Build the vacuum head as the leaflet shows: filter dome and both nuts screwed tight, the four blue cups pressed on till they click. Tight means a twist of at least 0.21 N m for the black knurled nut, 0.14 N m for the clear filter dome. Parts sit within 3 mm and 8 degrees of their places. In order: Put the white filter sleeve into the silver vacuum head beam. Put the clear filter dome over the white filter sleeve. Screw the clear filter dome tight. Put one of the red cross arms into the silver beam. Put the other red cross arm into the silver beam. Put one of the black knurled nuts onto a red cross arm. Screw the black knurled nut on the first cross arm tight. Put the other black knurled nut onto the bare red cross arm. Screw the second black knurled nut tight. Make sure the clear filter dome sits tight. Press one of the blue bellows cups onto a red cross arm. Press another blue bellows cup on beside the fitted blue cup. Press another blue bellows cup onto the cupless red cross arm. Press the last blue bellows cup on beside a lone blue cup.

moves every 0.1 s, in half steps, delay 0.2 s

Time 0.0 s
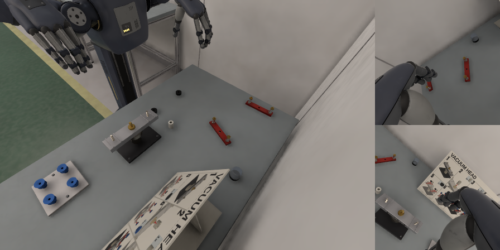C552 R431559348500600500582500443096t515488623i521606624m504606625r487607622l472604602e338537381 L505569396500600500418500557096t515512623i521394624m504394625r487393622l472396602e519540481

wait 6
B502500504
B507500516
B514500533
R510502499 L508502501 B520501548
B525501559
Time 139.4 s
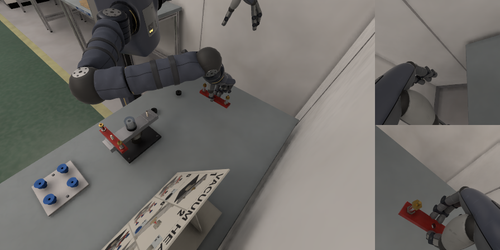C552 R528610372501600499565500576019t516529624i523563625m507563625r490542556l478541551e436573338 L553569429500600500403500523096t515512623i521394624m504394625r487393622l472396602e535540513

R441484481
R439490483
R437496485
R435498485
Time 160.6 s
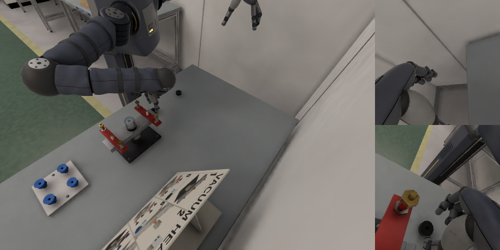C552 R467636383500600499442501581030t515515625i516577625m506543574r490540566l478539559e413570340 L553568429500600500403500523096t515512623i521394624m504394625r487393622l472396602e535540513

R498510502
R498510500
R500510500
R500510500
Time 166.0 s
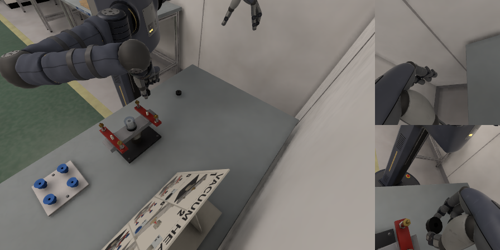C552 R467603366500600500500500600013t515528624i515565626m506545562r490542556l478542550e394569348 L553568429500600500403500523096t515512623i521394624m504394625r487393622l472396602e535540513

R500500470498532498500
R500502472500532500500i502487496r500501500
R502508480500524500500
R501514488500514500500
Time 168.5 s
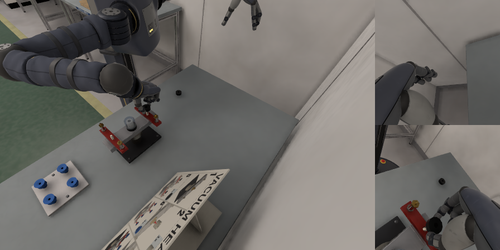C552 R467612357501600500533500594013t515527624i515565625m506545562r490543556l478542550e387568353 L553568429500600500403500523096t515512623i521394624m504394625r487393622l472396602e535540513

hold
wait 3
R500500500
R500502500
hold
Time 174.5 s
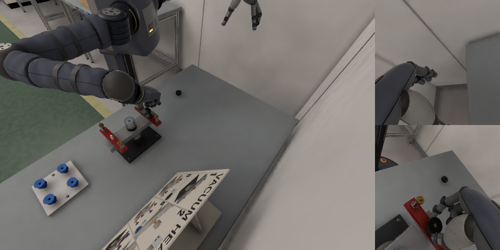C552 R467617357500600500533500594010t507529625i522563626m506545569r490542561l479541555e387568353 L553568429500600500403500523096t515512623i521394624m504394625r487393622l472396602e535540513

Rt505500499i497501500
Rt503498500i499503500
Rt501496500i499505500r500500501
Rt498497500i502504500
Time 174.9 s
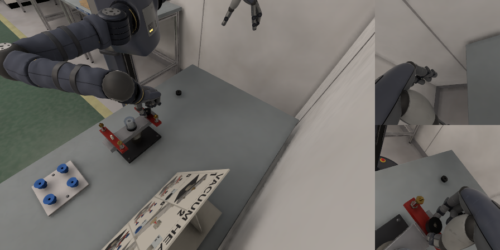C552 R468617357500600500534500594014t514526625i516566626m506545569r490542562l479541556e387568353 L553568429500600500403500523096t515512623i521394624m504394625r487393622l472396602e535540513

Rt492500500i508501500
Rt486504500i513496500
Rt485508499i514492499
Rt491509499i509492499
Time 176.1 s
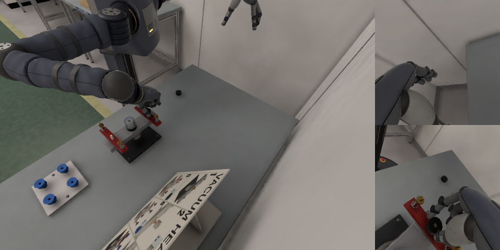C552 R467617357501600500534500594005t501533625i528560626m506545569r490542562l479541556e387568353 L553568429500600500403500523096t515512623i521394624m504394625r487393622l472396602e535540513

Rt512508498i492492497
Rt512510497i493491497
Rt511511497i495490497
hold
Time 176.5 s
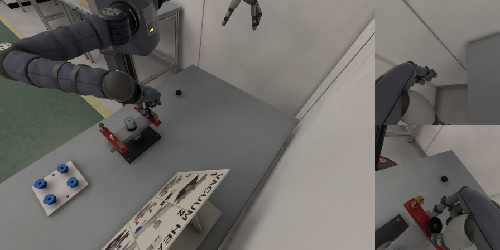C552 R467617357500600500534500594012t508528625i520564626m506545569r490542562l479541556e387568353 L553568429500600500403500523096t515512623i521394624m504394625r487393622l472396602e535540513

Rt504500500i498502500
Rt502497500i499504500
Rt500497499i500504499
Rt495498499i506502499
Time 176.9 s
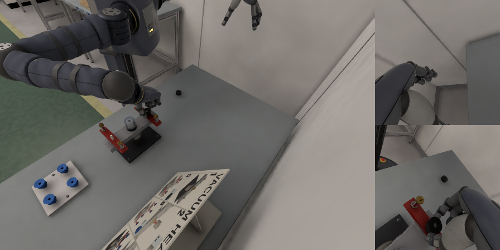C552 R468617357501600500534500594015t513526625i515567626m506545569r490542562l479541556e387568353 L553568429500600500403500523096t515512623i521394624m504394625r487393622l472396602e535540513

Rt488502500i511498500
Rt485506500i515494500
Rt488509500i511492500
Rt496510500i504492500
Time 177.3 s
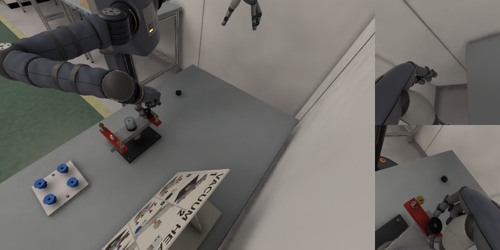C552 R467617357501600500534500594018t506524625i524568625m506545569r490542562l479541556e387568353 L553568429500600500403500523096t515512623i521394624m504394625r487393622l472396602e535540513

Rt505511500i497490499
Rt509512499i493488497
Rt510507499i494491497
Rt510507499
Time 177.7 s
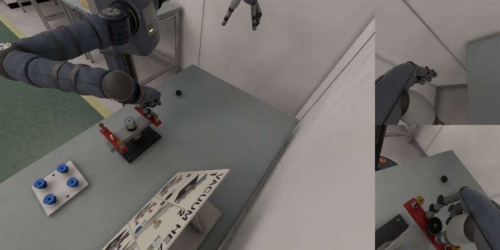C552 R467617357501600500534500594004t499533625i530560626m506545569r490542562l479541556e387568353 L553568429500600500403500523096t515512623i521394624m504394625r487393622l472396602e535540513

Rt510507499i494492497
Rt511507499i494493497
Rt512507498i493493496
Rt513508497i493492496
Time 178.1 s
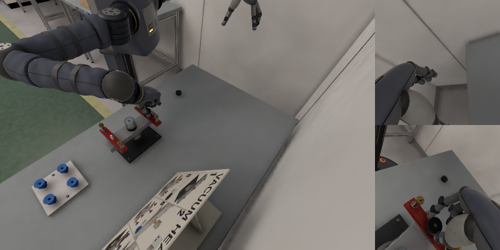C552 R467617357500600500534500594006t501532625i527561626m506545569r490542562l479541556e387568353 L553568429500600500403500523096t515512623i521394624m504394625r487393622l472396602e535540513

Rt513510497i493491496
Rt512511497i494490497
Rt510512497
Rt504500500i497500500
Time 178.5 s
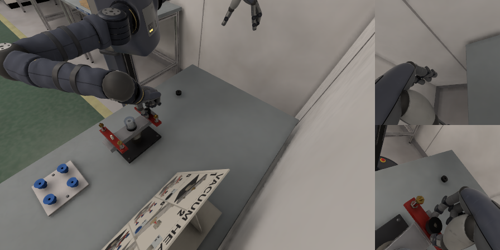C552 R468617357500600500534500594013t509528625i519565625m506545569r490542562l479541556e387568353 L553568429500600500403500523096t515512623i521394624m504394625r487393622l472396602e535540513

Rt502497500i499503500
Rt501496500i500504500
Rt498498500i504502500
Rt491501500i510499500
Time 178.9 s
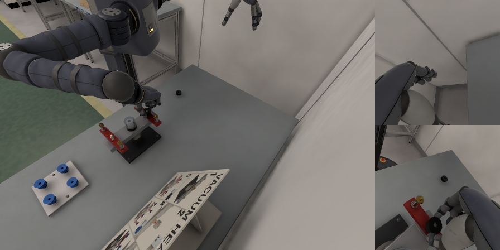C552 R467617357501600500534500594017t513525625i515568626m506545569r490542562l479541556e387568353 L553568429500600500403500523096t515512623i521394624m504394625r487393622l472396602e535540513

Rt485505500i514495500
Rt485508500i513493500
Rt493509499i507492499
Rt502510499i500491498
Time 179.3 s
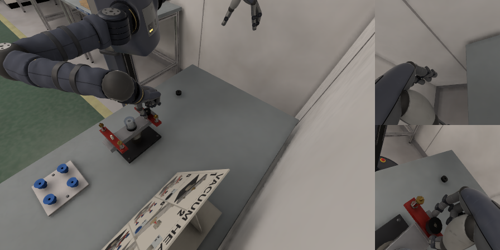C552 R467617357501600500534500594015t502526625i527567626m506545569r490542562l479541556e387568353 L553568429500600500403500523096t515512623i521394624m504394625r487393622l472396602e535540513

Rt508512499i494488497
Rt509511499i493489497
Rt510507500i494492498
Rt511506500
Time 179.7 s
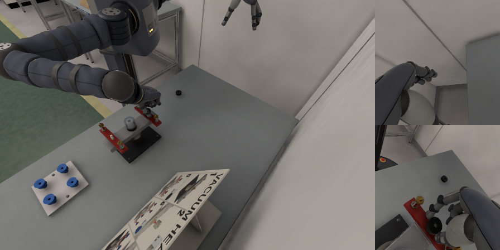C552 R467617357500600500534500594003t499534624i530559625m506545569r490542562l479541556e387568353 L553568429500600500403500523096t515512623i521394624m504394625r487393622l472396602e535540513

Rt511506499i494492497
Rt512507498i494492497
Rt512508497i493492496
Rt512509497i493491496
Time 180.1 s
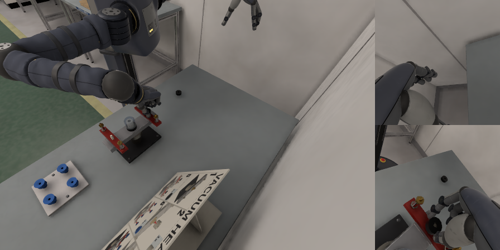C552 R467617357500600500534500594007t503531625i527562626m506545569r490542562l479541556e387568353 L553568429500600500403500523096t515512623i521394624m504394625r487393622l472396602e535540513

Rt511510497i493491496
Rt510511497i495490497
hold
Rt502498500i498502500
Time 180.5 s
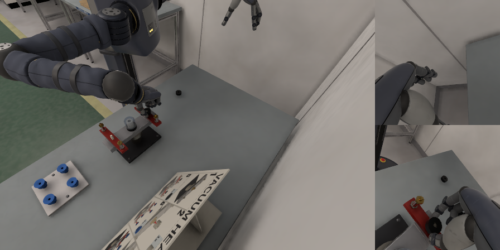C552 R468617357500600500534500594012t511528625i517565625m506545569r490542562l479541556e387568353 L553568429500600500403500523096t515512623i521394624m504394625r487393622l472396602e535540513

Rt501495500i500505500
Rt499496500i502504500
Rt493499500i507502500
Rt487503500i513497500
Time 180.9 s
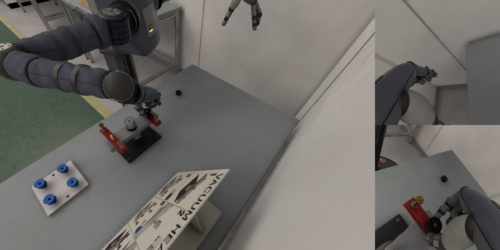C552 R467617357500600500534500594017t514525625i515568625m506545569r490542562l479541556e387568353 L553568429500600500403500523096t515512623i521394624m504394625r487393622l472396602e535540513

Rt484507500i514493500
Rt489508500i510492500
Rt498510499i502491499
Rt507512499i496489498
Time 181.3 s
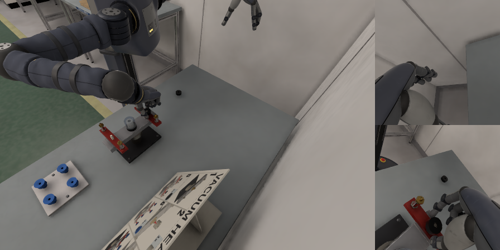C552 R467617357500600500534500594013t500527625i530565626m506545569r490542562l479541556e387568353 L553568429500600500403500523096t515512623i521394624m504394625r487393622l472396602e535540513

Rt510512499i493488497
Rt510506500i494492498
hold
Rt511506499i495493497
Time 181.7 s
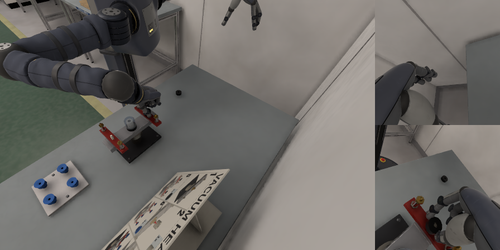C552 R467617357500600500534500594002t500535624i529559625m506545569r490542562l479541556e387568353 L553568429500600500403500523096t515512623i521394624m504394625r487393622l472396602e535540513

Rt511507498i494493496
Rt512507498i493493497
Rt512508498i493492497
R500500500t512509497i494491497
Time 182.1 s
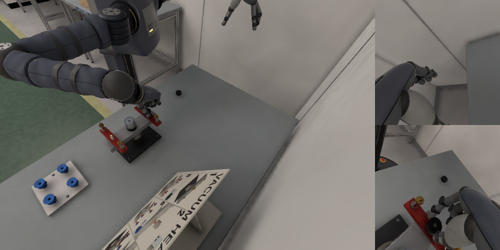C552 R467617357500600500534500594007t503532625i526561626m506545569r490542562l479541556e387568353 L553568429500600500403500523096t515512623i521394624m504394625r487393622l472396602e535540513

Rt511511497i495490497
hold
Rt504499500i497502500
Rt502496500i499504500
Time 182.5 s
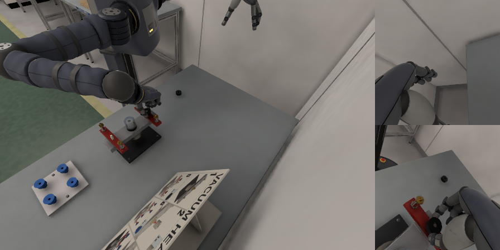C552 R468617357501600500534500594013t512527625i517565626m506545569r490542562l479541556e387568353 L553568429500600500403500523096t515512623i521394624m504394625r487393622l472396602e535540513

Rt501496499i500505499
Rt496498499i504503499
Rt489501500i510499500
Rt484506500i514495500
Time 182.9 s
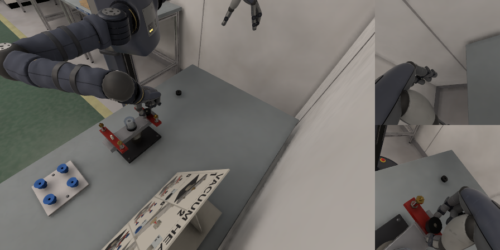C552 R467617357501600500534500594018t514524624i516569625m506545569r490542562l479541556e387568353 L553568429500600500403500523096t515512623i521394624m504394625r487393622l472396602e535540513

Rt486508500i513492500
Rt494509500i506492500
Rt503511500i498490499
Rt509512499i493488497
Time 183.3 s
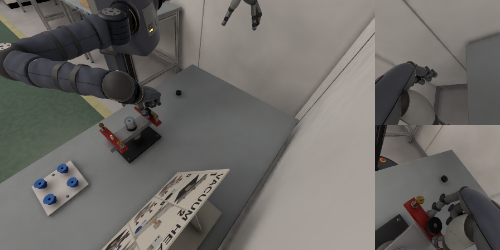C552 R467617357501600500534500594010t498529625i531564625m506545569r490542562l479541556e387568353 L553568429500600500403500523096t515512623i521394624m504394625r487393622l472396602e535540513

Rt511508500
Rt510506499i495492497
Rt510506499i494492497
Rt511506499i494493497
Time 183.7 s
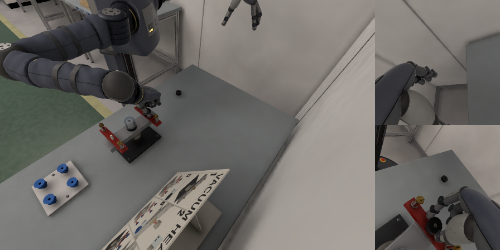C552 R467617357501600500534500594003t500534625i529559625m506545569r490542562l479541556e387568353 L553568429500600500403500523096t515512623i521394624m504394625r487393622l472396602e535540513

Rt511507498i493493497
Rt512508498i493492497
Rt512509497i493491496
Rt512510497i494490497
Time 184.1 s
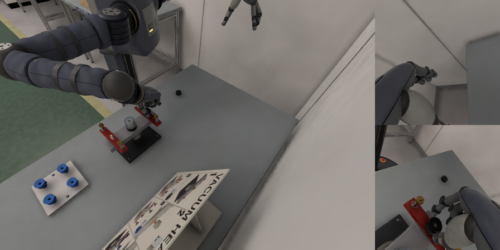C552 R467617357500600500534500594009t504530625i524563626m506545569r490542562l479541556e387568353 L553568429500600500403500523096t515512623i521394624m504394625r487393622l472396602e535540513

Rt511512497
Rt505500500i497500500
Rt503498500i499503500
Rt501496499i499504499
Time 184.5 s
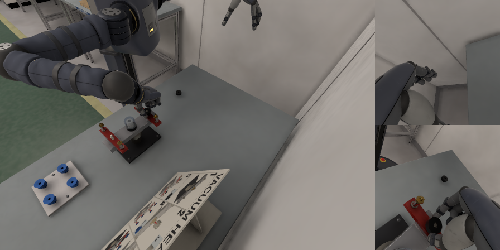C552 R468617357501600500534500594014t513527625i516566626m506545569r490542562l479541556e387568353 L553568429500600500403500523096t515512623i521394624m504394625r487393622l472396602e535540513

Rt499498499i502503499
Rt492500500i508501500
Rt486504500i513496500
Rt485508500i514493500
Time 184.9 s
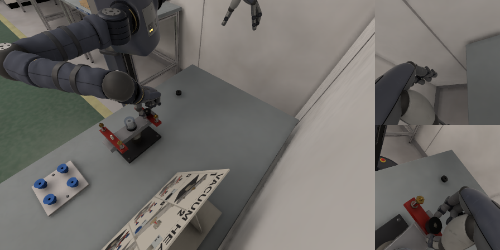C552 R467617357501600500534500594019t513523624i516569625m506545569r490542562l479541556e387568353 L553568429500600500403500523096t515512623i521394624m504394625r487393622l472396602e535540513

Rt491509500i509492500
Rt500510500i501491499
Rt507511499i495489498
Rt509511499i493488497
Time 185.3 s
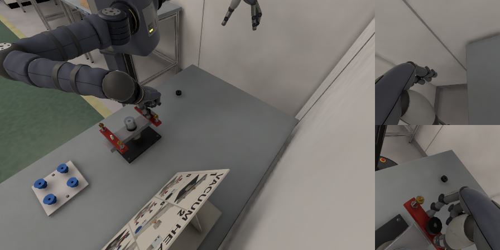C552 R467617357501600500534500594008t498531625i532562626m506545569r490542562l479541556e387568353 L553568429500600500403500523096t515512623i521394624m504394625r487393622l472396602e535540513

Rt510507500i494491498
Rt510507499
Rt511507499i494492497
Rt512507498i494492496
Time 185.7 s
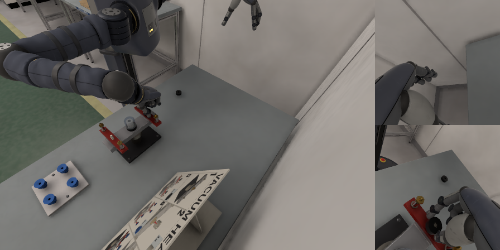C552 R467617357500600500534500594005t501533625i528560626m506545569r490542562l479541556e387568353 L553568429500600500403500523096t515512623i521394624m504394625r487393622l472396602e535540513

Rt513508498i493492496
Rt513509497i493492496
Rt512510497i493491496
Rt511511497
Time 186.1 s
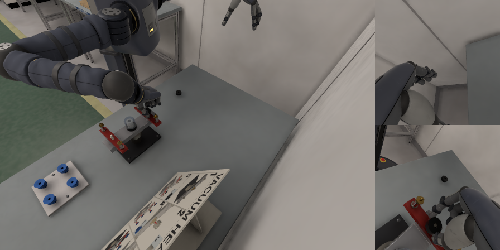C552 R467617357500600500534500594010t505529625i523564626m506545569r490542562l479541556e387568353 L553568429500600500403500523096t515512623i521394624m504394625r487393622l472396602e535540513

Rt509512497i497489497
Rt504499500i498501500
Rt502496500i498504500
Rt500496500i500504500
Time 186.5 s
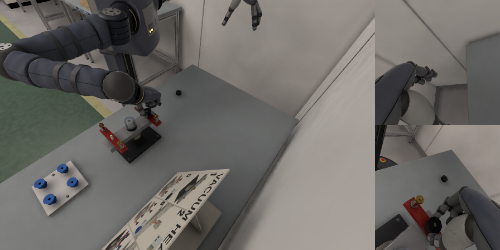C552 R468617357501600500534500594014t513527625i516566625m506545569r490542562l479541556e387568353 L553569429500600500403500523096t515512623i521394624m504394625r487393622l472396602e535540513

Rt495498500i505502500
Rt488502500i512498500
Rt485507500i515493500
Rt488509500i512491500
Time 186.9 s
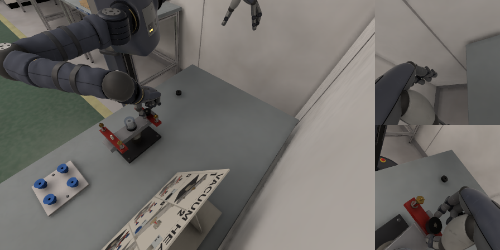C552 R467617357500600500534500594019t511523625i518570626m506545569r490542562l479541556e387568353 L553568429500600500403500523096t515512623i521394624m504394625r487393622l472396602e535540513

Rt496510499i504491499
Rt505511499i497490498
Rt509512499i493489497
Rt511507500i494491498
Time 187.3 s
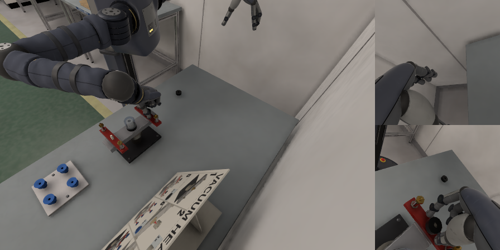C552 R467617357501600500534500594005t498533625i531560625m506545569r490542562l479541556e387568353 L553568429500600500403500523096t515512623i521394624m504394625r487393622l472396602e535540513

hold
Rt511506499i495492497
Rt511507498i494492496
Rt511507498i492492496
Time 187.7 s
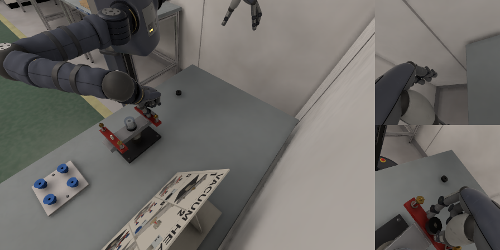C552 R468617357501600500534500594005t502532625i529561626m506545569r490542562l479541556e387568353 L553568429500600500403500523096t515512623i521394624m504394625r487393622l472396602e535540513

Rt511508497i492492496
Rt511509497i493491497
Rt511511497i495490497
Ri496489497
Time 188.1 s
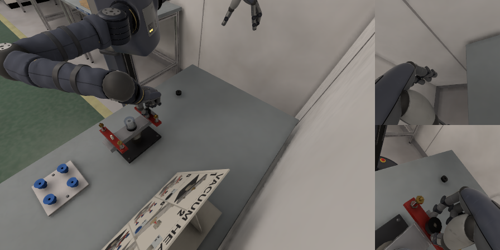C552 R468617357500600500533500594011t508529625i521564626m506545569r490542562l479541556e387568353 L553568429500600500403500523096t515512623i521394624m504394625r487393622l472396602e535540513

Rt504499500i497500500
Rt502497500i499503500
Rt500495500i500504500
Rt497497500i504503500
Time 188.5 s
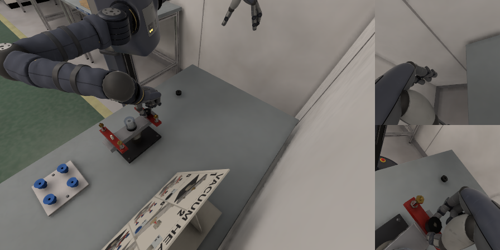C552 R468617357501600500534500594014t514527625i515566626m506545569r490542562l479541556e387568353 L553568429500600500403500523096t515512623i521394624m504394625r487393622l472396602e535540513

Rt490500500i509500500
Rt485505500i514495500
Rt485508499i513493499
Rt492509499i507492499
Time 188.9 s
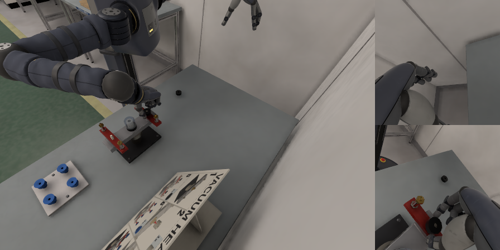C552 R467617357500600500534500594018t508524625i521569626m506545569r490542562l479541556e387568353 L553568429500600500403500523096t515512623i521394624m504394625r487393622l472396602e535540513

Rt502510500i500491499
Rt508512500i494489498
Rt510511499i494489497
Rt510506500i495492498
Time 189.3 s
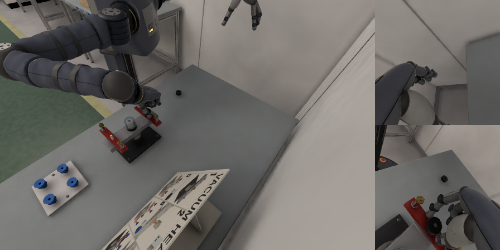C552 R467617357501600500534500594003t499534625i530559625m506545569r490542562l479541556e387568353 L553568429500600500403500523096t515512623i521394624m504394625r487393622l472396602e535540513

Rt510505499i495493497
Rt511505499i494493497
Rt511506498i493493497
Rt512507498i493493497
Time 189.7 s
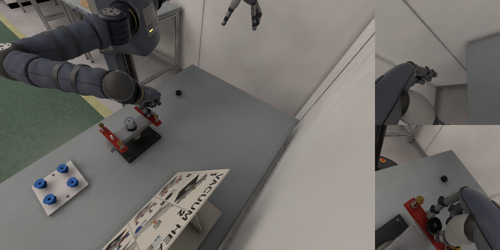C552 R467617357500600500534500594005t502533625i528560626m506545569r490542562l479541556e387568353 L553568429500600500403500523096t515512623i521394624m504394625r487393622l472396602e535540513

Rt512508498i493492497
R500500500t512510497i494491497
Rt510511497i495490497
Rt508512497
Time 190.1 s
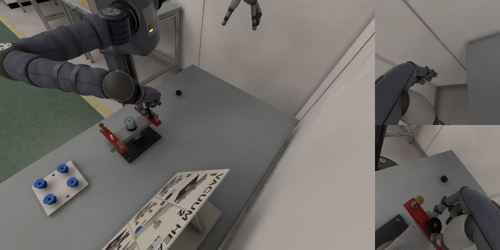C552 R468617357500600500534500594011t509528625i520564626m506545569r490542562l479541556e387568353 L553568429500600500403500523096t515512623i521394624m504394625r487393622l472396602e535540513

Rt503498500i498503500
Rt501496500i499505500
Rt499496500i502505500
Rt493499500i507502500
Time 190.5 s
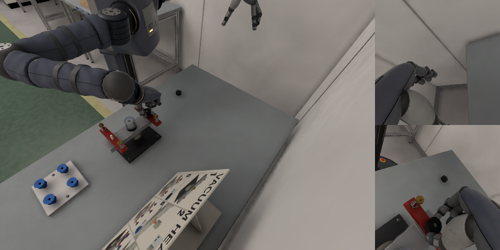C552 R468617357501600500534500594015t514526625i515566626m506545569r490542562l479541556e387568353 L553568429500600500403500523096t515512623i521394624m504394625r487393622l472396602e535540513

Rt487503500i513497500
Rt484507500i514493500
Rt489509499i510492499
Rt498510499i502491499
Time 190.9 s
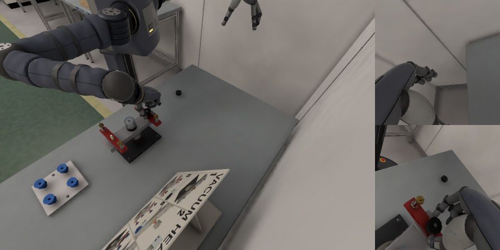C552 R467617357501600500534500594017t505525625i525568626m506545569r490542562l479541556e387568353 L553568429500600500403500523096t515512623i521394624m504394625r487393622l472396602e535540513

Rt506511499i496489498
Rt510511499i494488497
Rt510507500i494492498
Rt510506500
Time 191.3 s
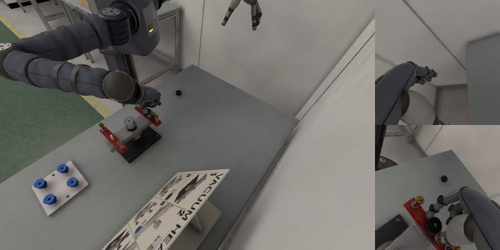C552 R467617357501600500534500594003t499534624i530559625m506545569r490542562l479541556e387568353 L553568429500600500403500523096t515512623i521394624m504394625r487393622l472396602e535540513

Rt511506499i494493497
Ri494493497
R500502500t512507498i493492496
Rt513508497i493492496
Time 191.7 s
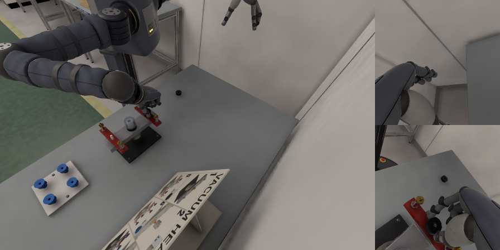C552 R467617357501600500534500594006t502532625i527561626m506545569r490542562l479541556e387568353 L553568429500600500403500523096t515512623i521394624m504394625r487393622l472396602e535540513

Rt513509497i494491496
Rt512511497i495490497
hold
Rt505500500i497501500
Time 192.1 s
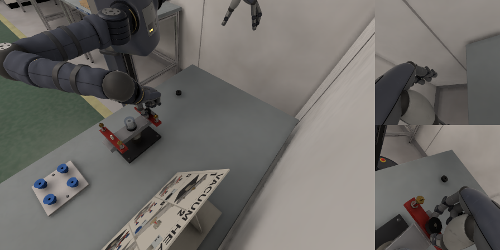C552 R468617357501600500534500594013t509527625i519565625m506545569r490542562l479541556e387568353 L553568429500600500403500523096t515512623i521394624m504394625r487393622l472396602e535540513

Rt502497500i498504500
Rt501496500i499504500
Rt497498500i504502500
Rt490501500i511499500
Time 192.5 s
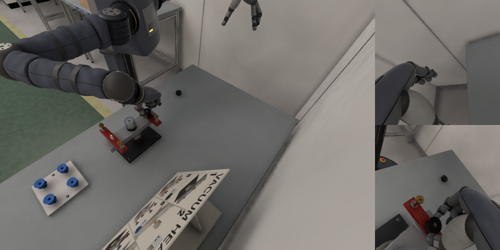C552 R468617357501600500534500594017t513525625i515568626m506545569r490542562l479541556e387568353 L553568429500600500403500523096t515512623i521394624m504394625r487393622l472396602e535540513

Rt485506500i515495500
Rt486508500i513493500
Rt494509499i505492499
Rt503511499i498490498
